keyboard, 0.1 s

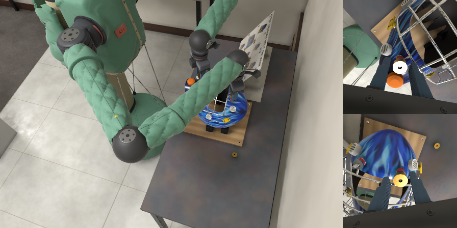R 166 1032 729, 0 100 0, 17 0 -99, 34. L 33 1032 849, 0 100 0, 35 0 -94, 34. Base. Camera 2044, -8 85 53, 100 10 0

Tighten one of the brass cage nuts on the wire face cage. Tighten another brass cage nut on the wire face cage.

-
